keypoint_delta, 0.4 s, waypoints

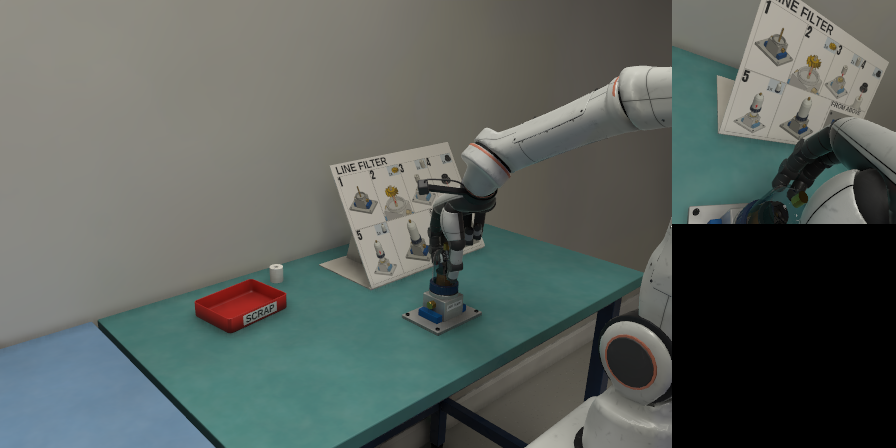R 227 493 1171, -1 100 3, -10 -3 99, 59, tips 21 26 176, 34 106 178, 9 107 178, -14 57 94, -30 56 85. Base. Camera 614, 0 33 94, 100 0 0

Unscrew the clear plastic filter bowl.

R497500500464501513548501488t500500500i500501500m500499500r500500500l500500500 B500500500
